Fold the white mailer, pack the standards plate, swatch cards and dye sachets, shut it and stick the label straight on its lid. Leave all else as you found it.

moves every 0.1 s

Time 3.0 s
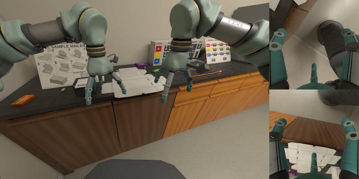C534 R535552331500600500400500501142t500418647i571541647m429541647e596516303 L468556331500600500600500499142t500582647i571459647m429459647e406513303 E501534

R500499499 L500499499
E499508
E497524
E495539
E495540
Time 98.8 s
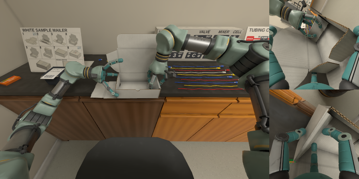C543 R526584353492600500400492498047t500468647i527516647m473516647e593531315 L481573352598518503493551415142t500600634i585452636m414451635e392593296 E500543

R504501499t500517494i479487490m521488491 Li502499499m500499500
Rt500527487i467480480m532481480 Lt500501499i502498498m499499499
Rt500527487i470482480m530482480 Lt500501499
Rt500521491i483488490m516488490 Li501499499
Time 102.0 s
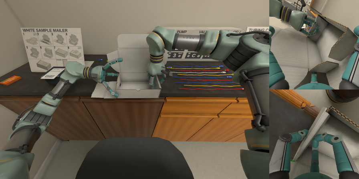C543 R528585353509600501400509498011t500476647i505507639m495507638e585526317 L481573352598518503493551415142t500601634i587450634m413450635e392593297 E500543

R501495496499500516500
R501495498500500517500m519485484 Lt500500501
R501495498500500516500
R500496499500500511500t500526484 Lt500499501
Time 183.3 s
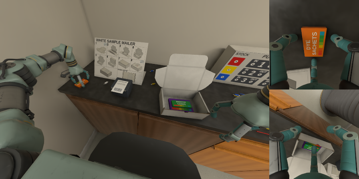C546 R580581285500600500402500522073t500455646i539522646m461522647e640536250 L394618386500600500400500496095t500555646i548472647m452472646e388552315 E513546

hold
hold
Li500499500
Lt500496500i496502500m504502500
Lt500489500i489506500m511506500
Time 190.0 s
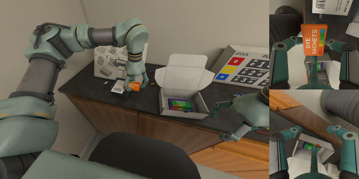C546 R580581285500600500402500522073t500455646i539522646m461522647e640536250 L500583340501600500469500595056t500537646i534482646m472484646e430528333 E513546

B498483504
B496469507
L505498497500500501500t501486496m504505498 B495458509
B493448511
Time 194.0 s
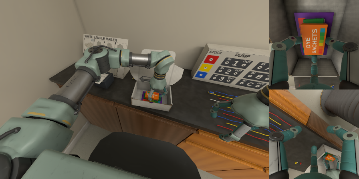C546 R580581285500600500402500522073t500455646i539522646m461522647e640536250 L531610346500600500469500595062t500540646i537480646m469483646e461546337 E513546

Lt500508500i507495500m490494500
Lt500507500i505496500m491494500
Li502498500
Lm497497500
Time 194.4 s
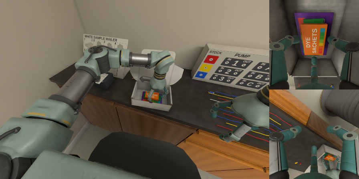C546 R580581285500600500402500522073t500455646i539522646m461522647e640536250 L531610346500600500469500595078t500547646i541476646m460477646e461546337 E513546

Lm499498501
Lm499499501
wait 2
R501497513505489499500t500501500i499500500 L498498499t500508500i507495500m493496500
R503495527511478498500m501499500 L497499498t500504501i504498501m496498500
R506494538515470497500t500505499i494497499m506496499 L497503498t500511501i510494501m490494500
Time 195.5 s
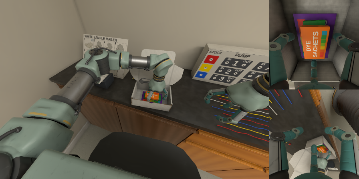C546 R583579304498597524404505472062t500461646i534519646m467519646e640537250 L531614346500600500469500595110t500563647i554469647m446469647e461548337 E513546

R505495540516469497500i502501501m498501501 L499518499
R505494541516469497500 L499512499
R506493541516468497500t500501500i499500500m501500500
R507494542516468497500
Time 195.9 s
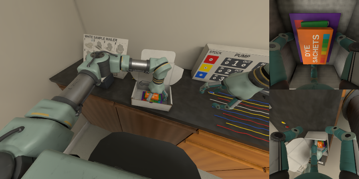C546 R585577317490592538419514444066t500459647i536520647m464520647e641540249 L531618346501600500469501595111t500563647i555468646m445468647e461551337 E513546

R507495543516468497500i499499500m502499500e501509501
R507496544516468497500t500501500m501499500
R508497546516470497500
R510502551513475498500 Li500500501m499499500
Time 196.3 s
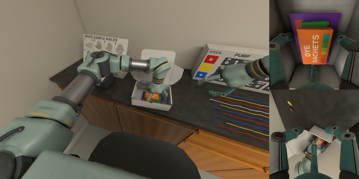C546 R588575335474584548450531419064t500460647i535520647m466520647e641543250 L531618346501600499469501595111t500563647i555468646m445468646e461551337 E513546

R512508555510481498500
R513515557506489499500
R514519557 Li500499501
R515522555
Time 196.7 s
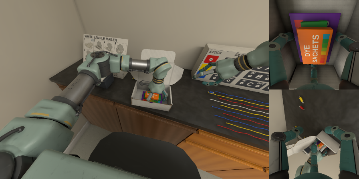C546 R591579353466580550465539415063t500460647i535520647m466520647e637547261 L531618346501600499469501595111t500564646i555468646m445468646e461551337 E513546

R515521551
R510515535 Lm498500500
Li500500501
hold
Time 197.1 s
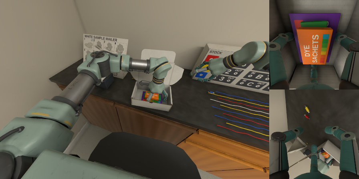C546 R596586369466579550466539415063t500460647i535520647m466520647e632550271 L531618346501600499469501595111t500563646i555468646m445468646e461551337 E513546

R499498498 Lm498500501
hold
R497499500
R485499503501500499500 L498505499
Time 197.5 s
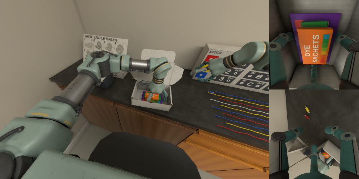C546 R596586369466579551465540415063t500460647i535520647m466520647e632550271 L531618346501600499469501595111t500564646i555469647m445469647e461551337 E513546

R472500505 Lm498499500
R462499504501499499500 Li501499501
R461497499e493497510
R468493488e498494503
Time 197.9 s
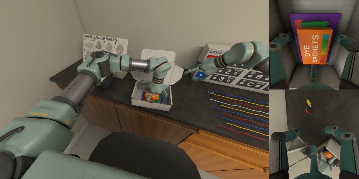C546 R586586370467579551466541415063t500460647i535520647m466520647e630550275 L531618346501600499469501595111t500564646i555468647m445468647e461551337 E513546

R475488478
R475487473m496502500
R471487475m494502501
R467490484501495502500m492503501 Li498501500m498498500
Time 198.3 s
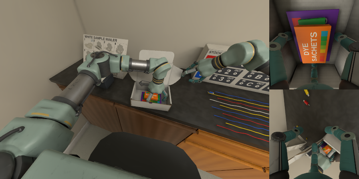C546 R577583363467579552466541415058t500460647i535520647m474517645e631548272 L530618346501600499469501595113t500564646i558467647m445470647e460551337 E513546

R467492493501490504500m488504502 Li496501500m498497500
R473497501501485506500m486505502
R480501505501482507500m487505502 Lt500496500i495502501m505501500
R486503507501480508500m490504501 Lt500491501i489506502m513506501
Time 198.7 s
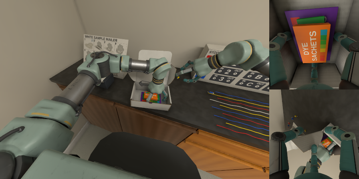C546 R568582361455576547477541412064t500460647i535520647m465520647e630549275 L531618346501600499468501595114t500564646i558466646m443469646e461551337 E513546

R489502507502479508500 Lt500485501i482510502m520510501
R489501506502479508500
R489501506502480508500m497501501 Lt500492500i487507501m512507500
R489500506502480508500m498500501 Lt500496500i491505501m505502500
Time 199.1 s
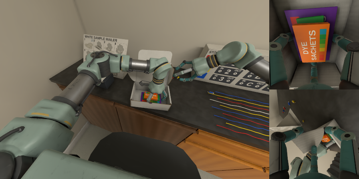C546 R565583363439571536494541409066t500460647i535520647m462522647e627554279 L531618346501600500469501595098t500556647i554469647m453474647e461551337 E513546

R489501506502480508500 Lt500498500i494504501m501500500
R489500507502479508500m499499500 Lt500500499i496503500m499499500
R488501507502479508500m499499500 Lt500501499i498502500m498498500
R486501508502480507500m499498500 Lt500501500i499502500m497498500
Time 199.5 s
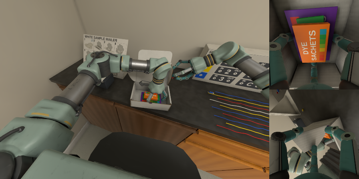C546 R561583365424562518515543411065t500460647i535520647m464522647e620556287 L531618346501600499469501595099t500557647i554469647m453473646e461551337 E513546

R483502509502481507500m499498500 Lt500503500i502500500m495497500
R478501510501483506500m500498500
R474501511501486505500m500498500 Li501500500
R479500508m501498500
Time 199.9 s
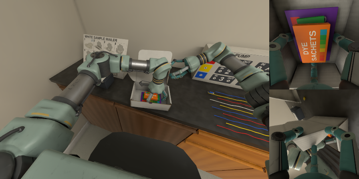C546 R554583368417555501530547417065t500460647i535520647m464521647e608556298 L531618346501600499468501595102t500560647i554468646m453473646e461551337 E513546

hold
R496499499500500500500m500497500
R499499498500500500500m500497500
hold
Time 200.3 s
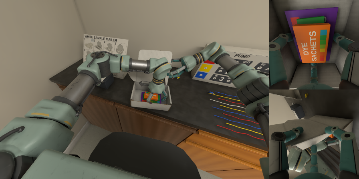C546 R552583369416554499532547418064t500460647i535520647m465520647e605556300 L531618346501600499468501595102t500560647i554468646m452473646e461551337 E513546

Rm501498500
R497499499
R492499500
R487499500t500505500i496498500m504497500
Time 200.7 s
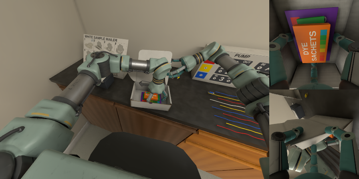C546 R551583369416554499532547418063t500460647i535520647m466519647e604556300 L531618346501600499469501595102t500560647i554468646m452473646e461551337 E513546

R488499500i495497500m505498500
Rt500506500i495497500m501500500
R497499499t500506500i495497500m499501500
Rt500506500i495498500m498501500
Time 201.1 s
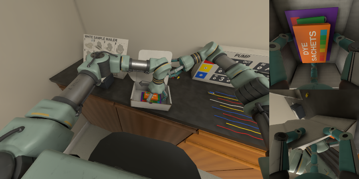C546 R549583370416554499532547418053t500467647i530517647m468519647e604556301 L531618346501600499469501595102t500560647i554468646m452473646e461551337 E513546

Rt500506500i495497500
Rt500506500i494497500
R496499499t500506500i494497500
R494499499t500501500i494497500
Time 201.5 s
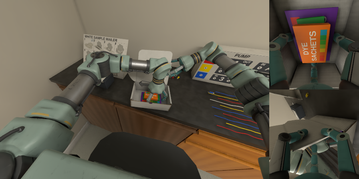C546 R549583370416554499532547418046t500474647i525514647m467521647e604556301 L531618346501600499469501595102t500560647i554468646m452473646e461551337 E513546

R492499499i493497499
R492499499i493497499
R492499499i493497499
R492499499
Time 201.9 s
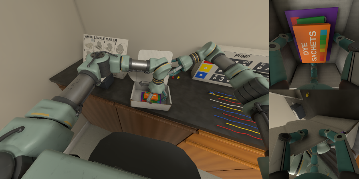C546 R547584370416554499532547418043t500473647i520510647m467521647e603557301 L531618346501600499469501595102t500560647i554468646m452473646e461551337 E513546

R492499499i494498500
R492499500i494498500
Ri494498500
R495499499i493497499
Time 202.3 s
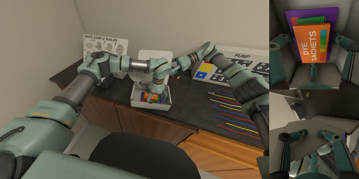C546 R545584370416554498532547418040t500473647i516508648m467521647e602557301 L531618346501600499469501595102t500560647i554468646m452473646e461551337 E513546

Ri492497499
R498499498i492497499
Ri492497499
Ri491497499
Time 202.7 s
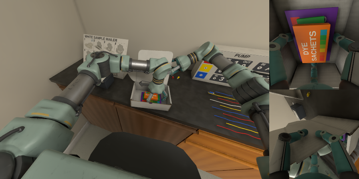C546 R544584370416554499532547418036t500473647i512505649m467521647e602557301 L531618346501600499469501595102t500560647i554468646m452473646e461551337 E513546

Rt500503499i494499497m502498499
Rt500507498i489496494m508494498
Rt500507498
Rm508494498
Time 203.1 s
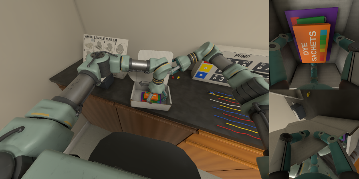C546 R544584370416554499532547418029t500478646i508502647m469519646e602557301 L531618346501600499469501595102t500560647i554468646m452473646e461551337 E513546

Rt500503499i492498496
Rm505496499
Rt500503499i491497496m506496499
Rt500503499i491497495m507495498
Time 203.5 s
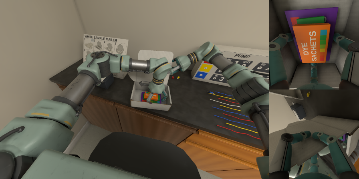C546 R544584370416554499532547418020t500482644i504500645m473516646e602557301 L531618346501600499469501595102t500560647i554468646m452473646e461551337 E513546

Rt500504499i490497495m507495498
Rt500505499i490497495m508495497
Ri489497494m508495497
Rt500505498i488496494m509495497
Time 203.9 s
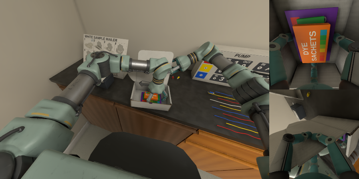C546 R544584370416554499532547418011t500486644i501499644m478513644e602557301 L531618346501600499469501595102t500560647i554468646m452472646e461551337 E513546

Rt500506498i488495493m509495497
Rt500507497i487494492m509495497
Rt500508497i486493491m509495497
Rt500509496i485492490m510494496
Rt500510496i484491489m511493495
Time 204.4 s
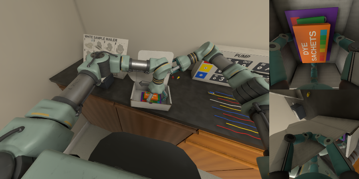C546 R544584370416554499532547418008t500487644i498498645m482510644e602557301 L531618346501600499469501595102t500560647i554468646m452473646e461551337 E513546

Rt500512495i482490487m512493494
Rt500513494i481490485m513492493
Rt500514493i481489484m515491492
Rt500515492i480489483m516490491
Rt500515492i479488482m517490491
Rt500516491i478488481m518489490
Rt500517491i477487480m519489489
Rt500517490i477487479m520488488
Rt500518489i476486477m521488487
Rt500519488i475486476m522487486
Ri474485475m523486486
Rt500520488i474485474m523486485
Rt500521487i473484473m524485484
Rt500521486i472484472m525485483
Rt500522486i472483471m526485483
Rt500522485i471483469m527484481
Rt500523484i470483468
Rt500524484i470482467m528483480
Rt500524484i469482466m529483479
Rt500525483i468481465m530482478
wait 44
R498498497501499500500t500523484i470483467m529483479
R498497496501497500500t500514492i484491483m521487489
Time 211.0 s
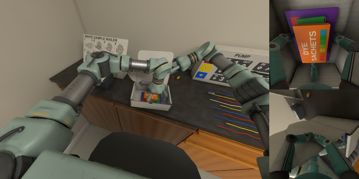C546 R544584370416555499532547418006t500490644i497499645m483510644e602557301 L531618346501600499469501595102t500560647i554468646m452472646e461551337 E513546

R498497495501496500500t500493500i512507499m503498500
R499496495501496500500t500492503i518510502m501498503
R505498494501497499500t500485502i525515502m492503502
R512498493501497499500t500480502i531520502m482508502
